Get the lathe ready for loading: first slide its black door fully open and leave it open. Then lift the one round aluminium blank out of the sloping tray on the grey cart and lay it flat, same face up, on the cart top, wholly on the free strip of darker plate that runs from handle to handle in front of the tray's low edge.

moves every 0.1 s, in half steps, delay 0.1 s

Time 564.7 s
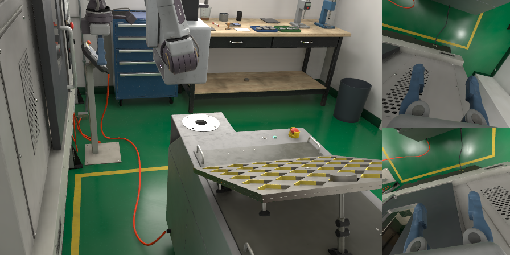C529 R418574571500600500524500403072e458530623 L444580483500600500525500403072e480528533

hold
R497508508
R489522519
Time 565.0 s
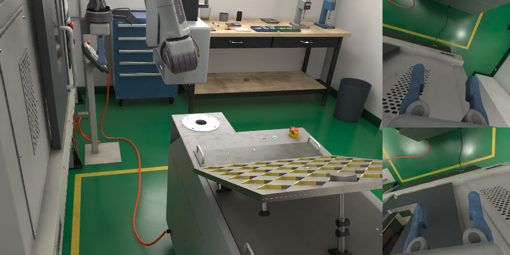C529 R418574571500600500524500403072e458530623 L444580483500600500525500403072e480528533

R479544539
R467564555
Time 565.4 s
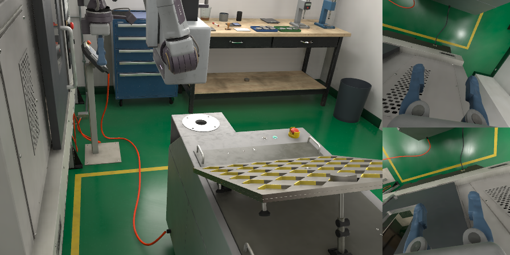C529 R414584579500600500525500403072e453529631 L444580483500600500525500403072e480528532

R455596581
R452596583
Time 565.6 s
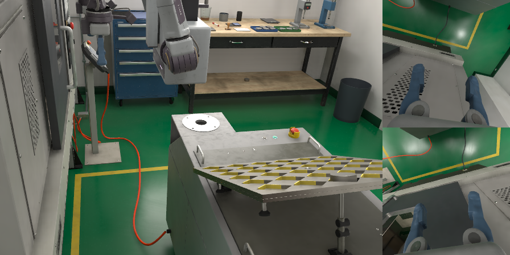C529 R409594588500600500524500403072e449530637 L444580483500600500525500403072e480528532

R452592586500500503500
R451588591498498506500
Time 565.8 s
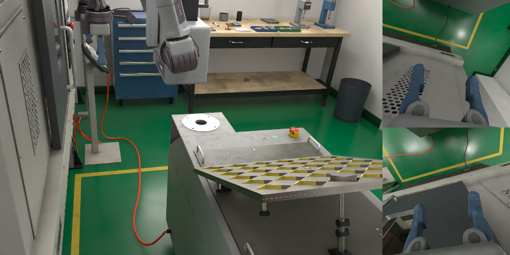C529 R405602595500600500525500403072e445531641 L444580483500600500525500403072e480528532

R453586592496496512500
R454582593492494521500
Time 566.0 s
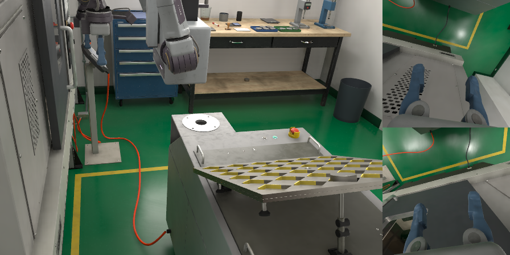C529 R402608601498600499525499403072e442532646 L444580483500600500525500403072e480528532

R455578596490494527500
R454574600488492531500
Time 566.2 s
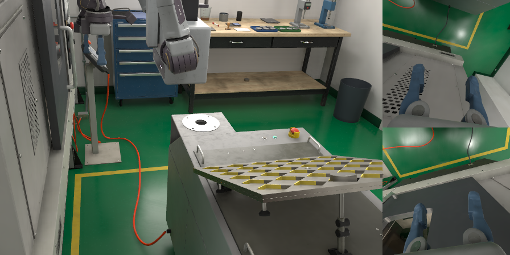C529 R397617611489599495528498404072e441533652 L444580483500600500525500403072e480528532

R453566609488492533500
R452560613488492533500
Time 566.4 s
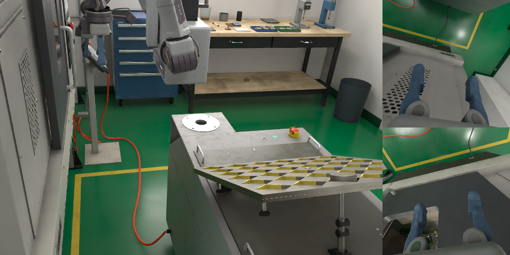C529 R394621618482598491530497405072e441535660 L444580483500600500525500403072e480528532

R452552616488492533500
R454546617488492533500e517558619
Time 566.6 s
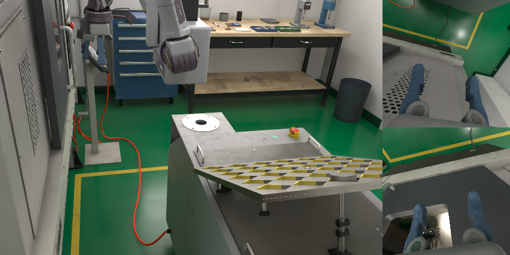C529 R390626628473595487533496406072e441539668 L444580483500600500525500403072e480528532

R461536605489492532500e518596645
R469524586491494526500e516656665
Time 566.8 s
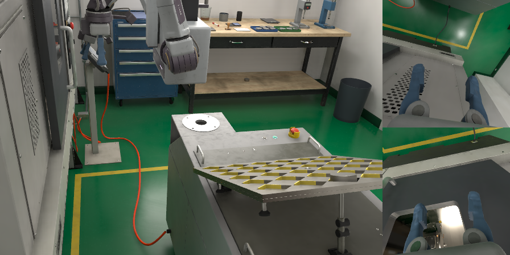C529 R386629637465592483535496407072e443545680 L444580483500600500525500403072e480528532

R477516572495496521500e514698651
R479512566494498518500e516710613
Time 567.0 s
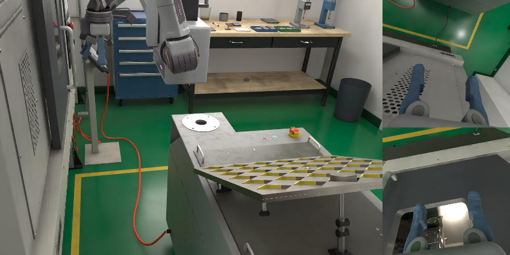C529 R384631643459589479538496408072e444561694 L444580483500600500525500403072e480528532

R476512574494498518500
R467512592492496524500
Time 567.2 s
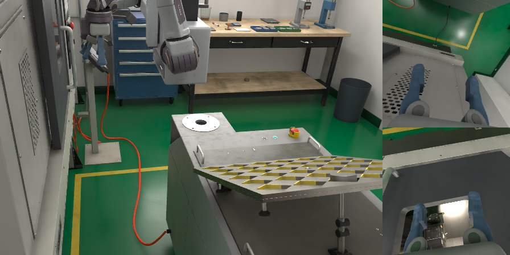C529 R383632649455586477539496408072e446579702 L444580483500600500525500403072e480528533

R461514611490494527500e553700516
R462514626489494529500e568652502
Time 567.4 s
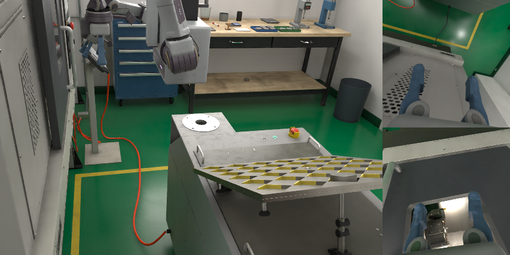C529 R379632657449581473542496409072e450599704 L444580483500600500525500403072e480528533

R464512634490496530500e573588501
R466506638489496532500e569546503
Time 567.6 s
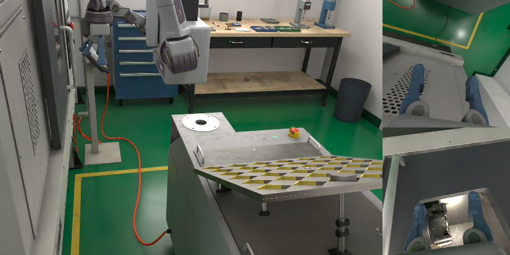C529 R376634668443576469544496410072e456608704 L444580483500600500525500403072e480528532

R465504636489496532500e556522504
R467502634489494532500
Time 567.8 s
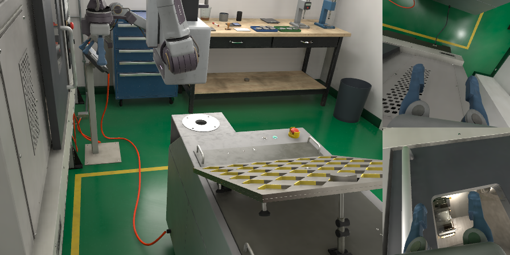C529 R374634679437570465546497411072e461610704 L444580483500600500525500403072e480528532

R469500621490496530500
R474498597492498524500
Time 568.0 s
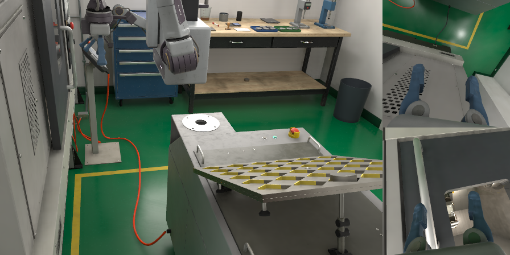C529 R371635690433563461548498413072e463610704 L444580483500600500525500403072e480528532

R480496567495500516500
R488496536499500509500
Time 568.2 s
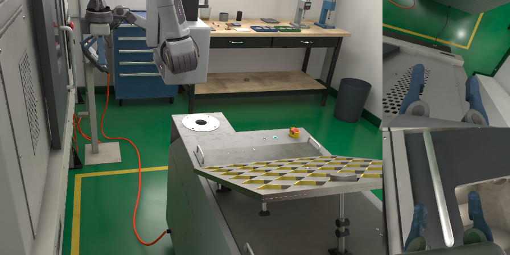C529 R369634697429558460549499413072e463610705 L444580483500600500525500403072e480528532

hold
hold
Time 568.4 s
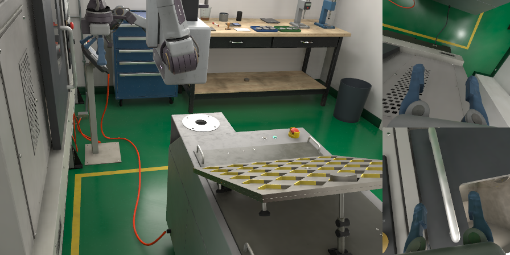C529 R369634698429557460549500413072e462609705 L444580483500600500525500403072e480528532

hold
R482510494500500500477
R465524484
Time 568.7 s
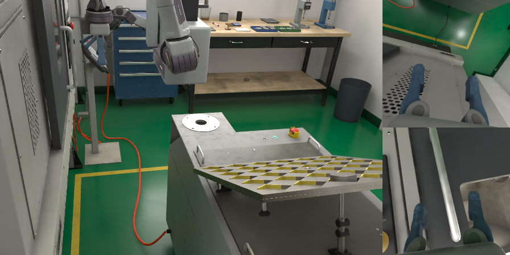C529 R368634698428557460549500413072e462609705 L444580483500600500525500403072e480528532

R444540472
R432550465
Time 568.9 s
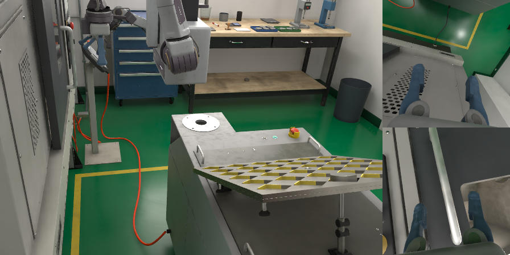C529 R365637697429557460549500413070e459607705 L444580483500600500525500403072e480528532

R436552466e457458498
R447544471e460452498
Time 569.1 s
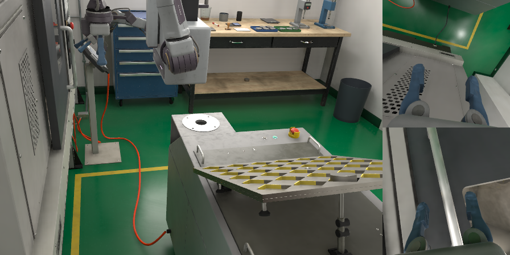C529 R359641693429557459550500413054e455604705 L444580483500600500525500403072e480528532

R470528483502502501460e476464500
R486514492500502500460e486482499
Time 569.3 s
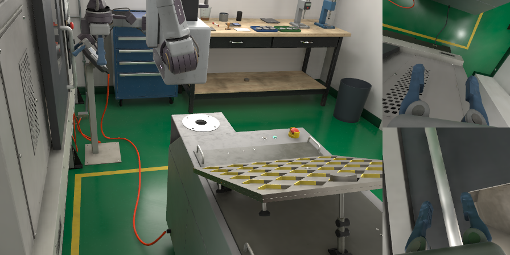C529 R355645691429558459549500413048e452600704 L444580483500600500525500403072e480528533

R496504499500502500460
R497502500500500500463
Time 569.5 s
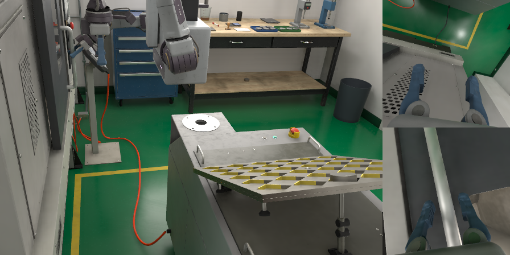C529 R354646691429558460549500413033e452599704 L444580483500600500525500403072e480528533

hold
R499500502
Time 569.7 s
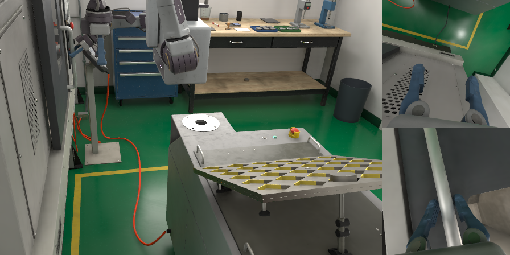C529 R354646690429558460549500413018e451599704 L444580483500600500525500403072e480528533

hold
hold
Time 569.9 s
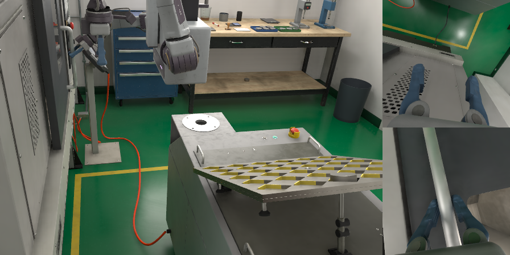C529 R354646690429558460549500413017e451599704 L444580483500600500525500403072e480528533

hold
hold
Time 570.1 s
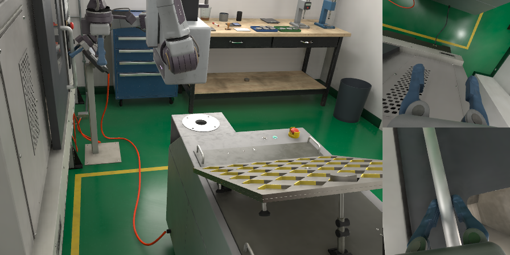C529 R354646690429558460549500413017e451599704 L444580483500600500525500403072e480528533

R502498494
R505498479
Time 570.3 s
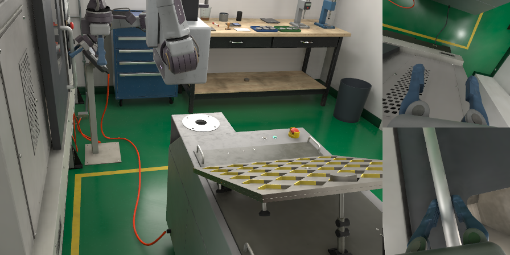C529 R354646690429558460549500413017e451599704 L444580483500600500525500403072e480528533

R511498454
R519496423
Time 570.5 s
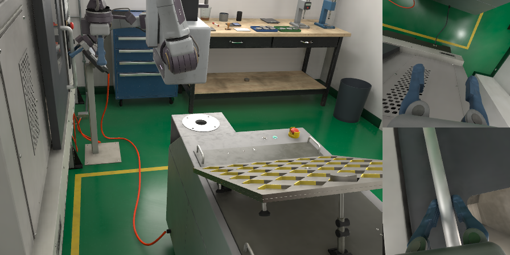C529 R354646690428558461548501412017e452601705 L444580484500600500524500403072e480528533

R530498388
R536500363
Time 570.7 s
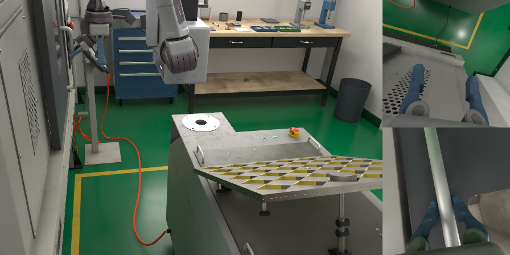C529 R355646685428558463547502412016e454603705 L444580484500600500524500403072e480528533

R542502350
R544502344
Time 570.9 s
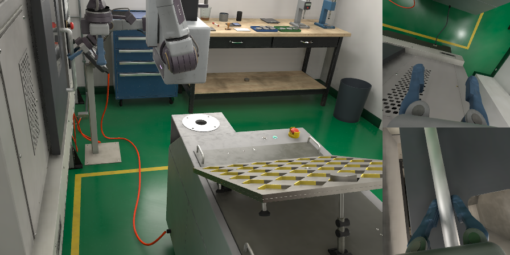C529 R357646675428558463547502412015e456605705 L444580484500600500524500403072e480528533

R543502343
R542502345496496499500e451430496
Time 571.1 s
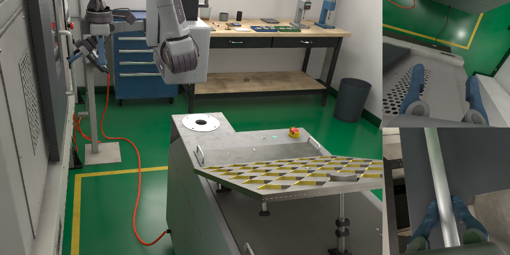C529 R360646663427558463547502412015e455604704 L444580484500600500524500403072e479528533

R541502349e417378482
R542502350e391360455
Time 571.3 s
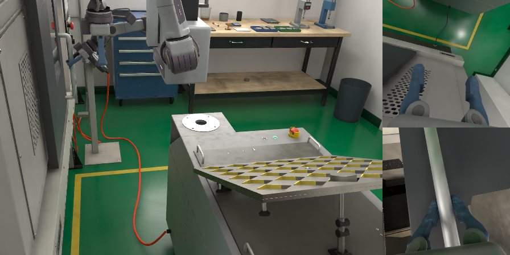C529 R363646651427557463547502412014e449595704 L444580484500600500524500403072e479528533

R544502349
R544502341
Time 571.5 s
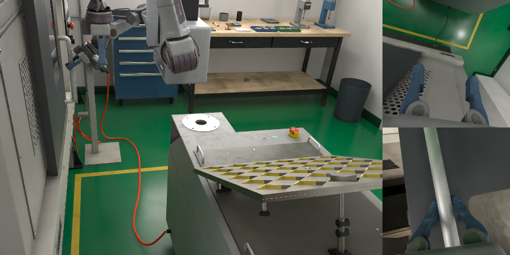C529 R366646640427557463546502411014e439584699 L444580484500600500525500403072e480528533

R546502338
R549502338
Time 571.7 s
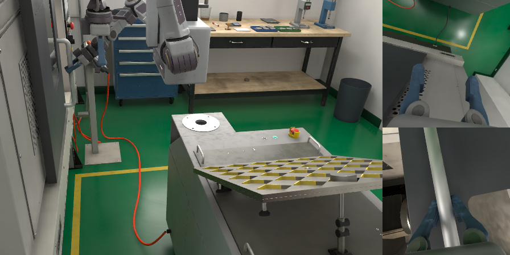C529 R369646626427557463546502411014e429577691 L444580484500600500525500403072e480528533

R549500341
R550500343e413470355
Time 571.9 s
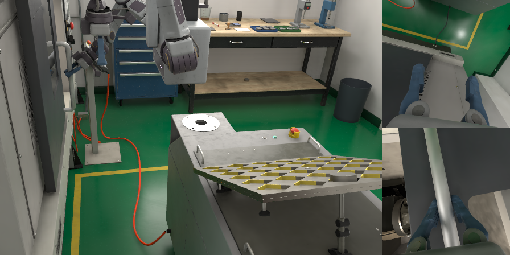C529 R372646617427557463547502412013e420573681 L444580484500600500525500403072e480528533

R550500343
R550500343
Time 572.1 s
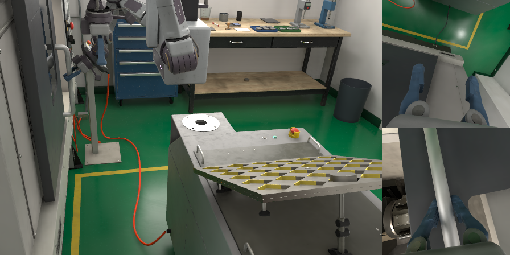C529 R375646602427557463547502412013e413571668 L444580484500600500525500403072e480528533

R551500342
R551500342
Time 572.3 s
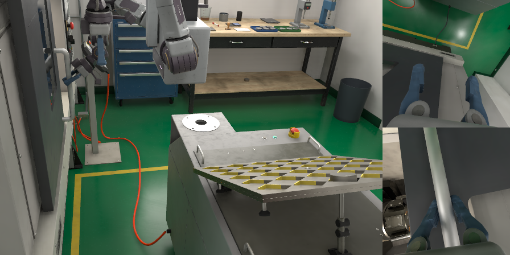C529 R377646593427557462547502412013e409570653 L444580484500600500525500403072e479528533

R548500352e490524344
R545500367
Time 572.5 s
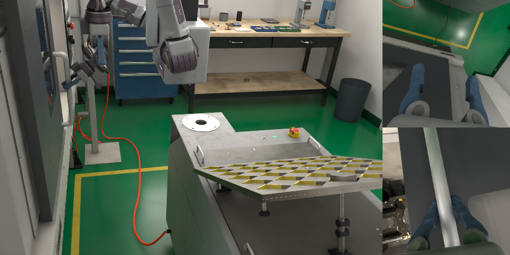C529 R380646582427557462547502412013e408571639 L444580484500600500525500403072e479528533

R539500389
R531500416
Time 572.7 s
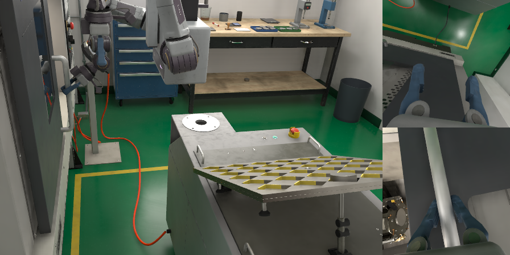C529 R383646571427557462548502412013e408574630 L444580483500600500525500403072e480528533

R524500443
hold
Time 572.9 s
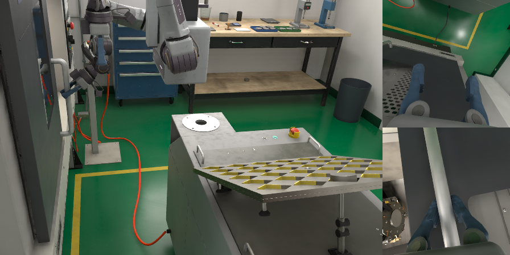C529 R385646565427557462548502412013e409575624 L444580483500600500525500403072e480528533

hold
hold
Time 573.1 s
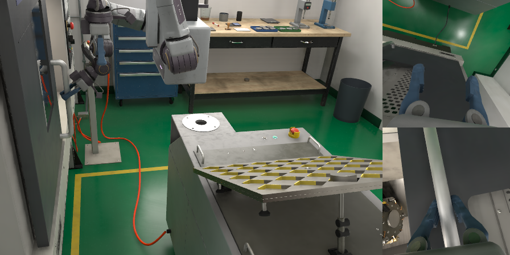C529 R385646563427557462548502412013e409575623 L444580483500600500525500403072e480528533

hold
R511500491
R511500485
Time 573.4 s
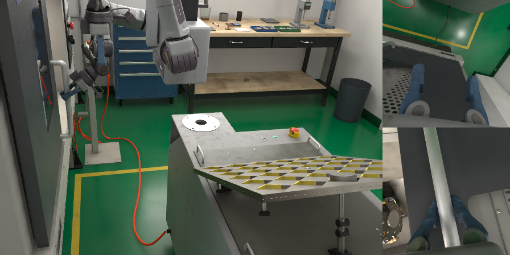C529 R385646563427557462548502412013e409575623 L444580483500600500525500403072e480528532

R511500481
R513500475
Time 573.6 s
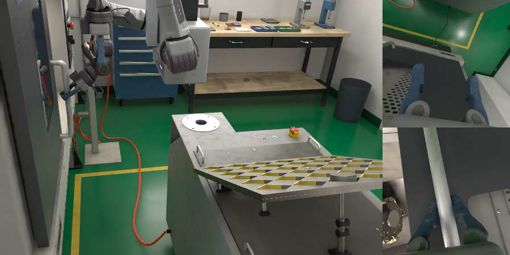C529 R385646563427557462548502412013e410575623 L444580484500600500525500403072e480528533

R516500472
R516500472
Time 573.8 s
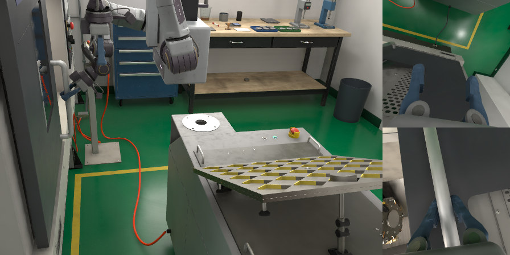C529 R386646561428557462548502412013e410575622 L444580484500600500525500403072e480528533

R514500473
R514502473
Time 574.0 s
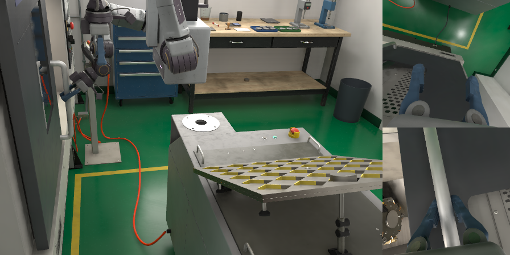C529 R386646560428557462548502412013e410575621 L444580484500600500525500403072e480528533

R502500497500500500500
hold
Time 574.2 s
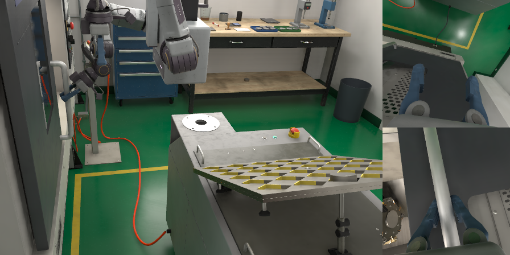C529 R386646560427557462548502412013e410575621 L444580484500600500524500403072e480528533

hold
hold
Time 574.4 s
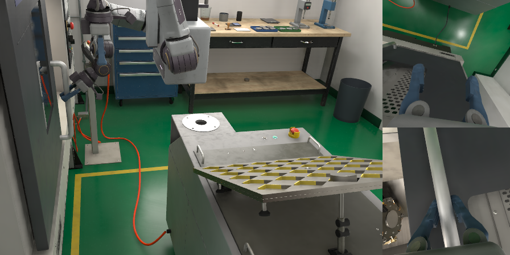C529 R386646560428557462548502412013e410575621 L444580483500600500525500403072e480528532

hold
hold
R501500498
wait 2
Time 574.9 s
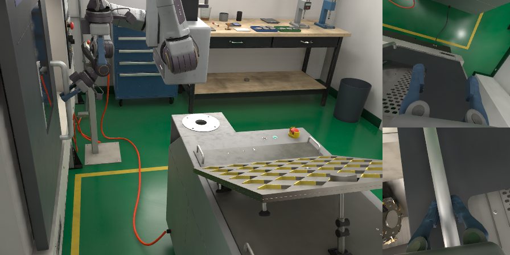C529 R386646560428557462548502412013e410575621 L444580483500600500525500403072e480528532

hold
R500500500500500500528
hold
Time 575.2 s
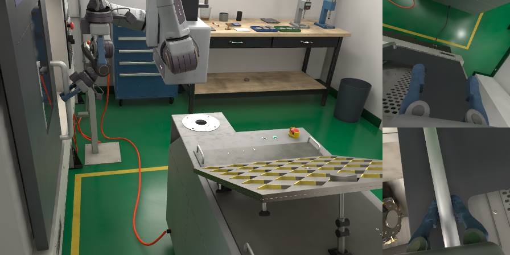C529 R386646560428557462548502412013e410575621 L444580483500600500525500403072e480528532

hold
hold
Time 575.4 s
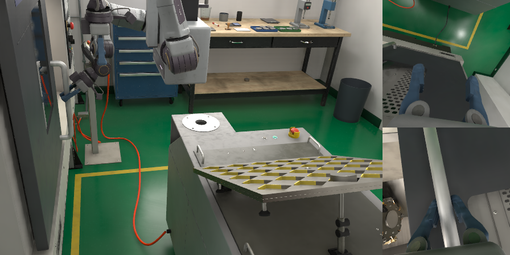C529 R386646560428557462548502412026e410575621 L444580483500600500525500403072e480528532

R500500500
hold
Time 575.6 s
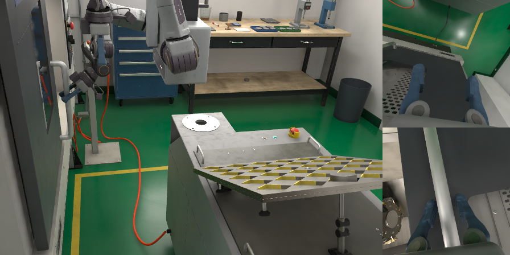C529 R386646560428557462548502412039e410575621 L444580483500600500525500403072e480528533

hold
hold
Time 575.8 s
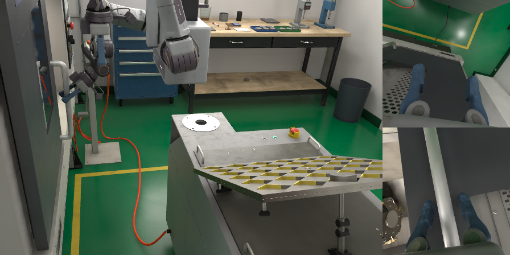C529 R386646560427557462548502412041e410575621 L444580483500600500525500403072e480528533

hold
R514490508
R531476518501500498531
R552462528505498489500
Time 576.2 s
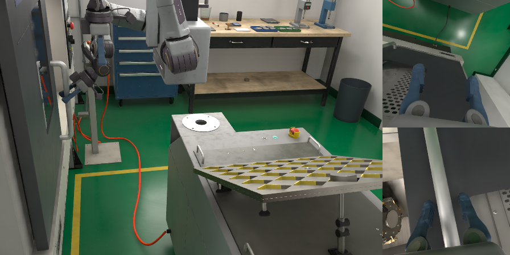C529 R388644561428557462548502412041e410574621 L444580483500600500525500403072e480528532

R563456536514498478500e518434516
R569452545521496468500e530410527
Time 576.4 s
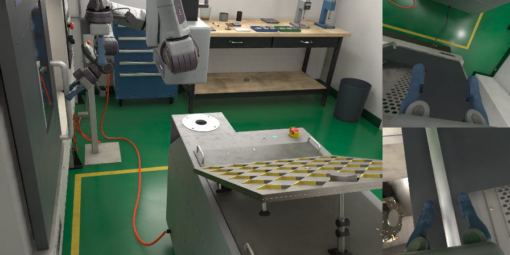C529 R392642563430560462549501413046e411570623 L444580483500600500525500403072e480528532

R569450551525496462500e535404540
R569450555527496460500
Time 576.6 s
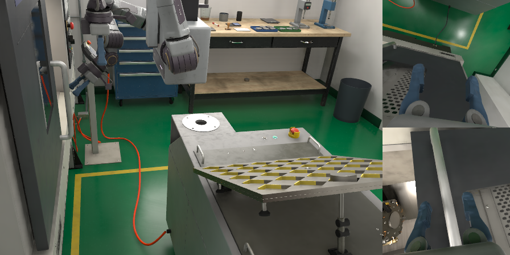C529 R398638567436569465550502413063e414561625 L444580483500600500525500403072e480528532

R564450554525496459500
R555456547520496465500
